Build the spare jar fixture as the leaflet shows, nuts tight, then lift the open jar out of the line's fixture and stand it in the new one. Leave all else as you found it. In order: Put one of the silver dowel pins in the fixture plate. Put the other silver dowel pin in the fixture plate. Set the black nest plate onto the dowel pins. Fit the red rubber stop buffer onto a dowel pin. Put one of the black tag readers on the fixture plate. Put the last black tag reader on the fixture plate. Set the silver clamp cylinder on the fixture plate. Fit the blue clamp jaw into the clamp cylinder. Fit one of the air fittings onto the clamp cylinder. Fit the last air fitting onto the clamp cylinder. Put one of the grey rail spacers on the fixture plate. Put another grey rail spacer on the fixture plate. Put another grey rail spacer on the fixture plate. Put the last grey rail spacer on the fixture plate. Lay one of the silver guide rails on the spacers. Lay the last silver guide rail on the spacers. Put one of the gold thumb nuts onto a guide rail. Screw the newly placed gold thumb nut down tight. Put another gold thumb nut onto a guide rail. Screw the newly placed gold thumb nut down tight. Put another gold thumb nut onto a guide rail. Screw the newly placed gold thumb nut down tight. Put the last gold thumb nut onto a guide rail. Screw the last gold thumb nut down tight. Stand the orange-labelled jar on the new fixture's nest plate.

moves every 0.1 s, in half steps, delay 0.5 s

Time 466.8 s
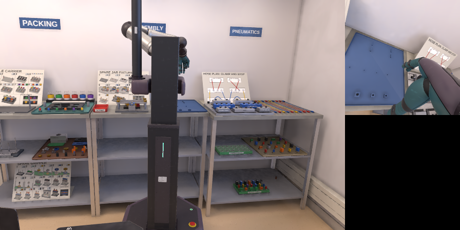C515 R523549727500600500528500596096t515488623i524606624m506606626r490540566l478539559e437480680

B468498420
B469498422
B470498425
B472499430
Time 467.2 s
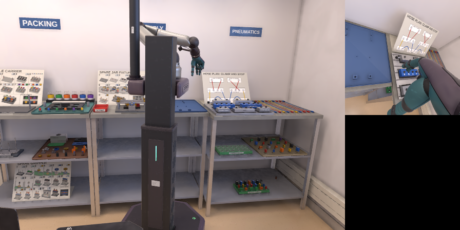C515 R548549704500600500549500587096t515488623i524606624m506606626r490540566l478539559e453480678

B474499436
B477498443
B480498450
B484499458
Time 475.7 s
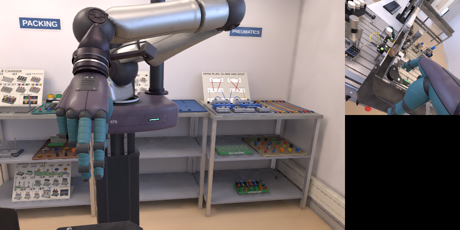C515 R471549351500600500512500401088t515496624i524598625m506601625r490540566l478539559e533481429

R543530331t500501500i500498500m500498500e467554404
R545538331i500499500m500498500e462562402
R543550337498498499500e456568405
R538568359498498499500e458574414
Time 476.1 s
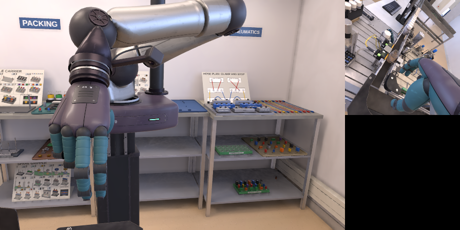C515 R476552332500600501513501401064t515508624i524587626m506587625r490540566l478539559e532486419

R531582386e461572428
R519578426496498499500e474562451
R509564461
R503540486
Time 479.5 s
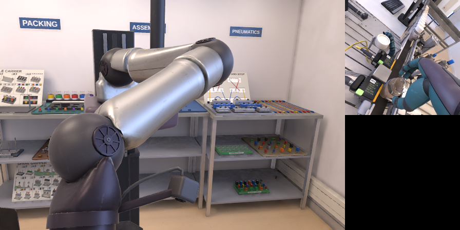C515 R487583289500600500516500401051t515514624i524580626m506580625r490540566l478539559e520512392

Rt500504500i500494500m500495500
Rt500504500i500494500m500495500
Rt500504500i500499500m500495500
Rt500499500m500495500
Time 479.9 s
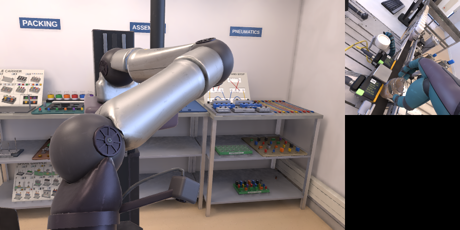C515 R487583289500600500516500401040t515518624i524573626m506574625r490540566l478539559e520512392

Rt500503500i499496499m500499500
Rt501510498i499492498m500497498r500500498l500500499
Rt501514497i499492498m500496498r500500497l501500497
hold
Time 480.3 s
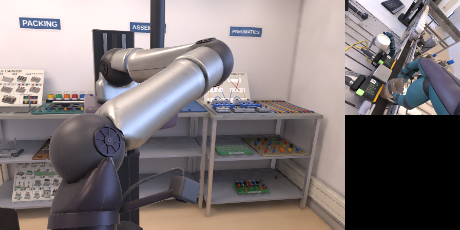C515 R487583289500600500516500401033t515521624i524569626m506568625r490540566l478539559e520512392

Rt501513497i499492498m500495498r500500497l501501497
Rr500500497
Rt501513497i499491498l500500498
Rt501514497r500500497l500500498
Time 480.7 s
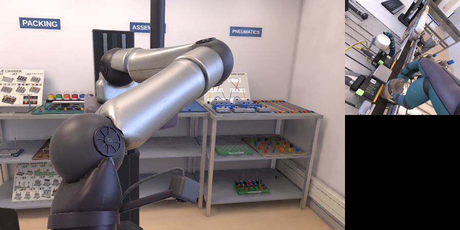C515 R487583289500600500516500401031t515521624i524568625m506567625r490540564l479539558e520512392

Rm500494498l500501498
Rt501515497r500501497l500501498
Rl500501498
Rr500501498
Rt502516497i499491498r500501499l500501499
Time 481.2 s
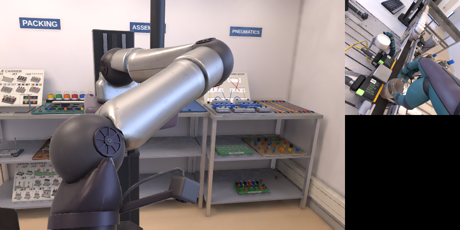C515 R487583289500600500516500401030t515521624i524568626m506567625r490540561l479540555e520512392

Ri499490498
Rr499501499
Rt502516497m500493498r499501499
Rt502517496i498490497
hold
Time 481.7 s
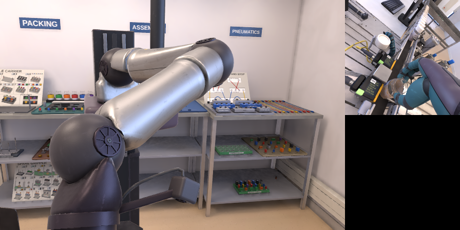C515 R487583289500600500516500401030t515522624i525567626m506567625r490542557l478542551e520512392

Rt502518496
R497496501
R497486501
R497468501
R497436501
R497404503e498458506
R496370505500498500500e498442512
R495350515e498432518
R492346542500494500500e505420534
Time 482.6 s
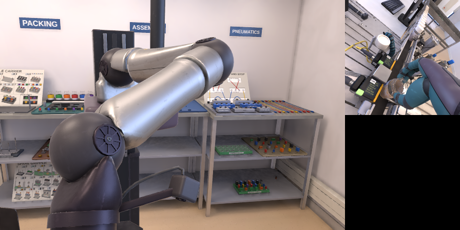C515 R487581289500600500516500401030t515522624i524567626m506567625r490542556l478542551e520511392

R487360576500492500500e516416552
R484392615503490499500e528418573
R481426643503488499500e537426589
R479460660503488499500e540436598
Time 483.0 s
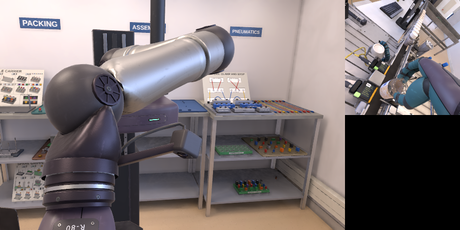C515 R487564289500600500516500401030t515522624i524567626m506567625r490542556l478542551e520502394

R478482670502488501500e537442601
R476494674502488501500e532448604
R477498672502488501500e526454602
R477500661502488501500e518460595
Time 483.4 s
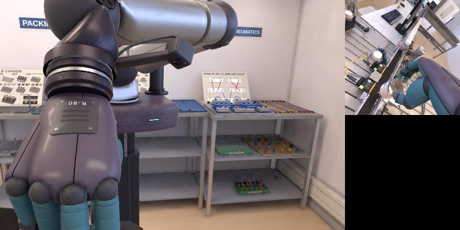C515 R485545304500600500521500402030t515522624i524567626m506567625r490542556l478542551e524489404

R479500643503490499500e514468583
R483502611503492499500
R488502578
R493500544502496501500
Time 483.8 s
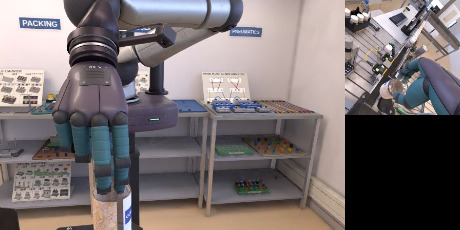C515 R482542330500600499527499404030t515522624i524567626m506567625r490542556l478542551e530480421

R495500521
hold
hold
hold
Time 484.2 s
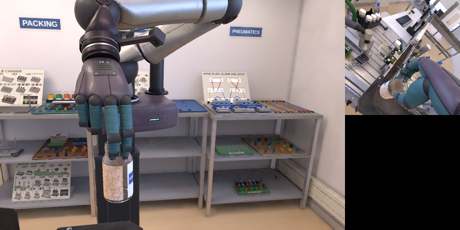C515 R480542350500600500531500405030t515522624i524567626m506567625r490542556l478542551e531475432

hold
Rt503518496i498489497 B499501505
B496503514
B494505525
B491506534
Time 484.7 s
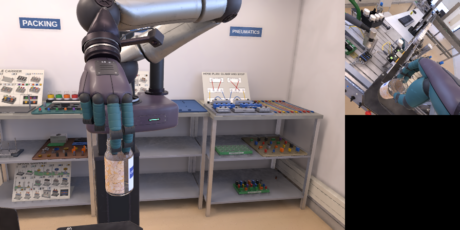C515 R479543352500600500532500405030t515522624i524567626m506567625r490542556l478542551e532475434

B489508543
B487509552
B485511560
B483512566
R496498502 B482513571
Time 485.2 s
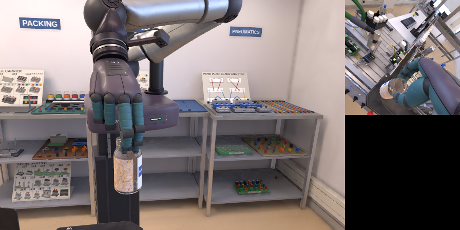C515 R486543356500600501537501407030t516522624i524567626m506566625r490542556l478542551e535475442

B481513575
B480513578
B480513580
B480514580
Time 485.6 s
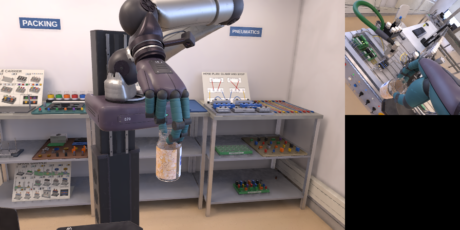C515 R506543370500600501552501415030t516522624i524567626m506566625r490542556l478542551e540475464

B480514579
B480514577
B481513574
B482512569
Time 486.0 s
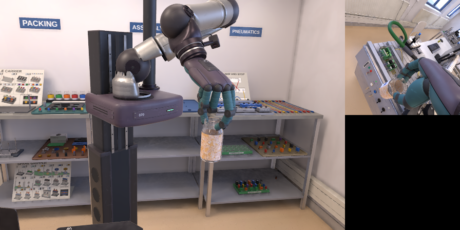C515 R530543394500600500570501429030t516522624i524567626m506566625r490542556l478542551e541475494

B484511563
B486510555
B489508547
B491507539
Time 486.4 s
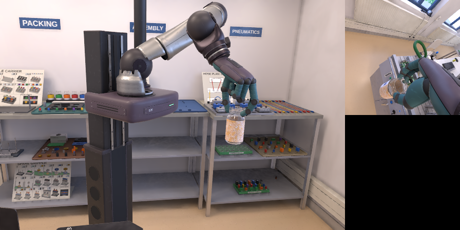C515 R548543424499600500585501447030t516522624i524567626m506566625r490542556l478542551e535475524

B493505530
B495504520
B497502509
B499502505
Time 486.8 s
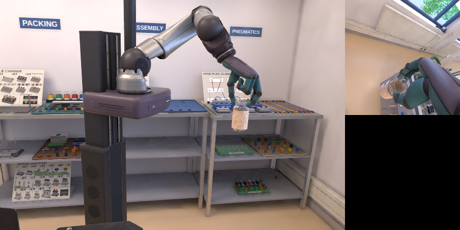C515 R556542449500600500593501464030t516522624i524567626m506566625r490542556l478542551e527475544

Rt501518496 B501503510
B501506521
B500509531
B500512540
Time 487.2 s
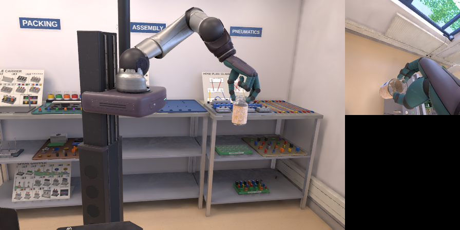C515 R558542461500600500596500471030t516522624i524567626m506566625r490542556l478542551e522475551

B500515549
B500518557
B500520563
B500521569
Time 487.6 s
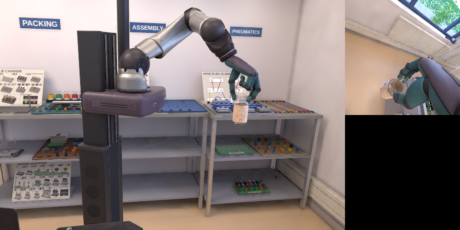C515 R561543467499600500597501476030t515522624i524567626m506566625r490542556l478542551e521475557

B500522574
B499523578
B499524580
B500524581
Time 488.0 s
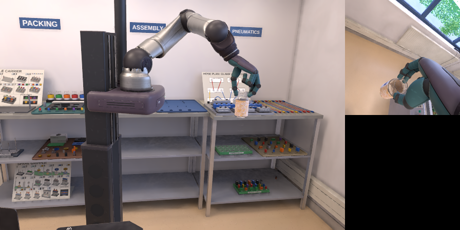C515 R568543492500600500600501491030t515522624i524567626m506566625r490542556l478542551e513475576

B500524580
B500524578
B499523575
B499522571
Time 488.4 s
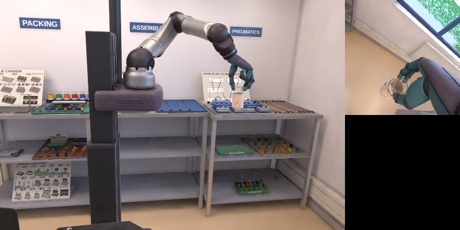C515 R571543528499600500599501514030t515522624i524567626m506566625r490542556l478542551e498475598

B500520566
B500518560
B500515552
B500513544
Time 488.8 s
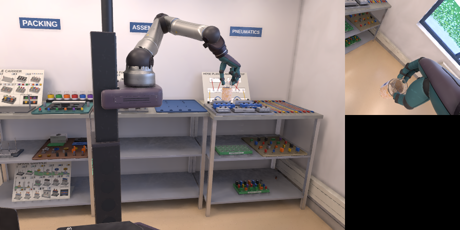C515 R565543567499600500593501537030t515522624i524567626m506566625r490542556l478542551e478475617

B501511535
B500508525
B500504515
B500502507
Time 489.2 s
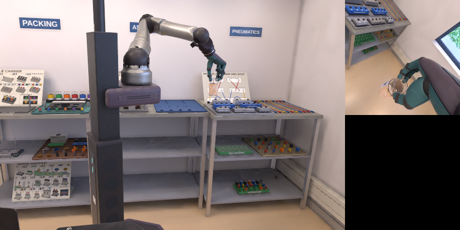C515 R554543596500600500584501554030t515522624i524567626m506566625r490542556l478542551e460475628

B502501507
B504502514
B507504525
B509507535
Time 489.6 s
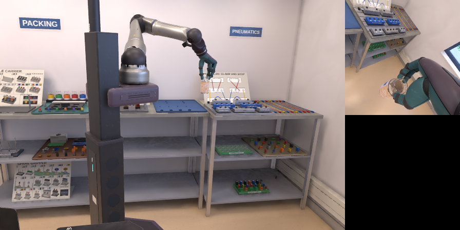C515 R546543610500600500579501562030t515522624i524567626m506566625r490542556l478542551e451475632

B511508544
B513509552
B515510560
B516512567
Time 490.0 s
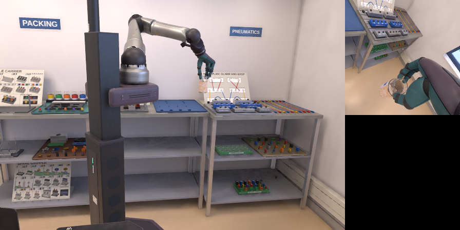C515 R544543614500600500576500565030t515522624i524567626m506566625r490542556l478542551e448475634

B518513572
B519514575
B519515578
B519515580
